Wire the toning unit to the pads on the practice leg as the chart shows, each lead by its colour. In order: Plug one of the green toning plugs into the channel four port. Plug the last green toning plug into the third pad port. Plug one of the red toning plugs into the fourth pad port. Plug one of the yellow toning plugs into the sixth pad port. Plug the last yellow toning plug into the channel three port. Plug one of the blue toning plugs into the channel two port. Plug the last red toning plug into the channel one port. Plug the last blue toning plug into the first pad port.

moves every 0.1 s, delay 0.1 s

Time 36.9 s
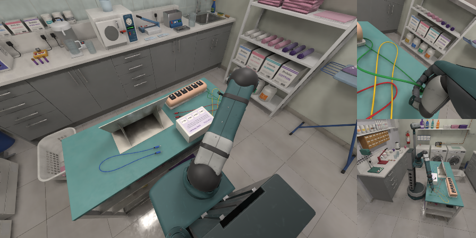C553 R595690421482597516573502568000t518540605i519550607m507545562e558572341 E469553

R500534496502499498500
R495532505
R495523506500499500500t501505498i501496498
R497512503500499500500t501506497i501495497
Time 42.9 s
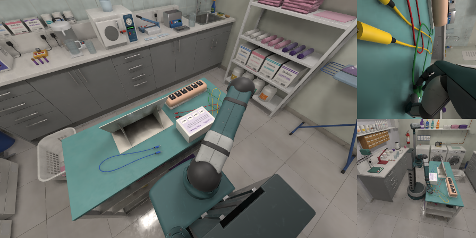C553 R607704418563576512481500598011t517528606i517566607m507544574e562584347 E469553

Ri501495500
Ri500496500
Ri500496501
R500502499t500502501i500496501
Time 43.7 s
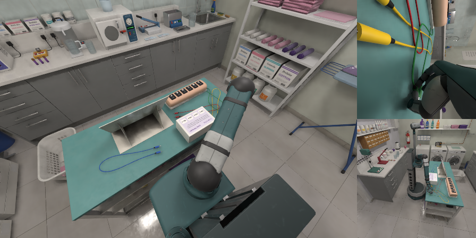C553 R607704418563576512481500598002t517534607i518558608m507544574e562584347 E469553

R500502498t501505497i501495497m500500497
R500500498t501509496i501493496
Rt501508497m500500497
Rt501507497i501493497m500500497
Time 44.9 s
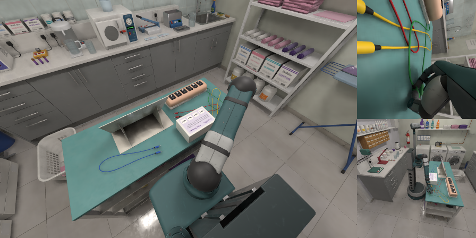C553 R607704418545589501499500600001t517534606i519557608m507544564e562582346 E469553

R501500499501519518500
R501500499503521518500
R501500500504521517500
R501498500502513511500
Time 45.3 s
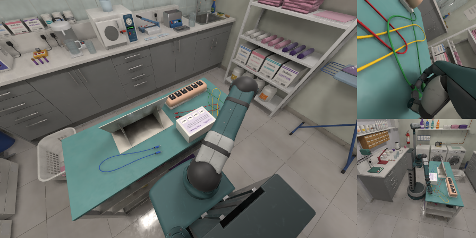C553 R606704417523597495524499597001t517535606i519557608m507544564e563583345 E469553

R500495500501505504500
R501490500
R501487500
R501484501
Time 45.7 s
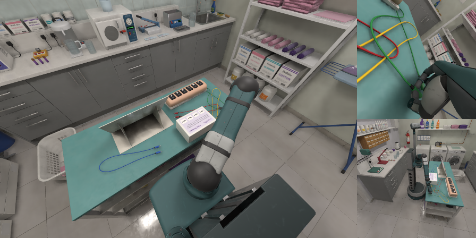C553 R606702417517598495532500595001t517535606i519557608m507544564e563580344 E469553

R500484501
R500489501
hold
hold
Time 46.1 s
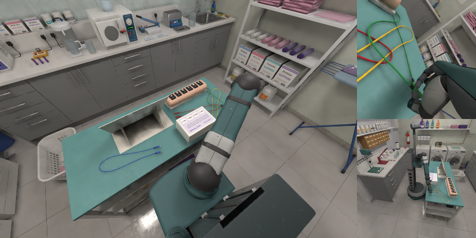C553 R607696417517598495532500595001t517535606i519557608m507544564e562577343 E469553

hold
R500486497499502502500t501504499i500495498m500501500
R500471492497504505500
R502459483494509510500t501505498i501495497m500501499
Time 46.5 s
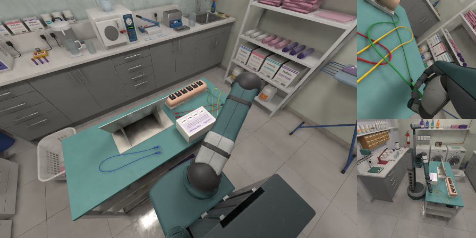C553 R606691416514599493534502594001t518534607i518556608m507545564e561573340 E469553

R502456474490514514500i501495497
R503455469488518517500t500507497i501494497
R503456467487520518500t500508496i501493496
R502458466486522518500t501509495i502492495
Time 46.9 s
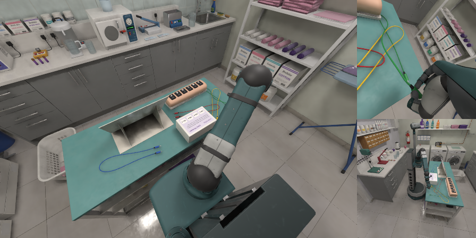C553 R606673404489597478552524582001t518535607i519556608m507545563e560562332 E469553

R501460466485522517500t501510495i502491495
R498461466485522516500t501511495i502490494
R496461466485523515500
R494462465484524515500
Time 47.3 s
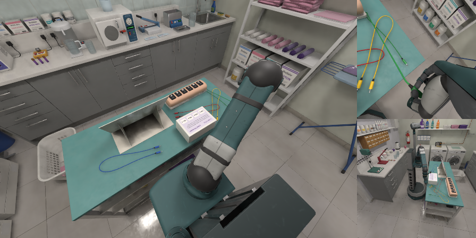C553 R604655388456584469567554551000t519536607i519556608m507545563e560556325 E469553

R492464465484523514500t500510494
R484467467483522513500
R474470471483520511500
R461480483485513508500
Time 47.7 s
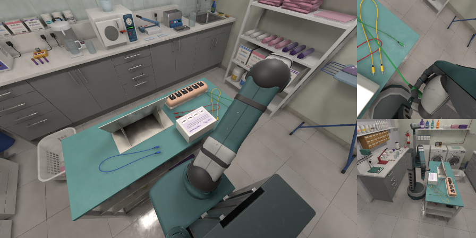C553 R596643377436569468567571520000t519536607i519556608m507545563e559553321 E469553

R452491496489506505500
R446501508492500502500
R444506514495496500500
R444507515496494500500
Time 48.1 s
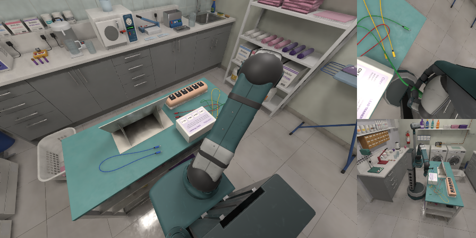C553 R575642379432563462565575510000t518536607i519556608m507545563e550549323 E469553

R445506514497493499500
R447505513497493499500
R448505512497493499500
R450508515498493499500
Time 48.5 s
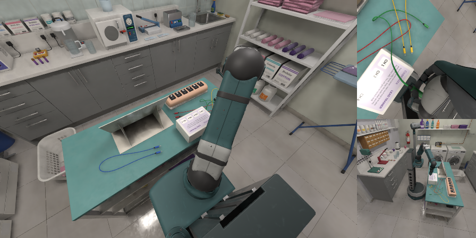C553 R552644384437562453565575513000t518536607i519556608m507545563e540549327 E469553

R453513519498493498500
R455517521499493498500
R457521522501493498500
R460526523502493498500
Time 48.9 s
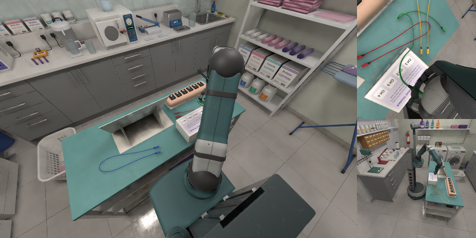C553 R532650392444563446565574518000t518536607i519556608m507545563e532553335 E469553

R464531525503494499500
R467535527504494499500
R468538529504495499500
R469539527504495499500
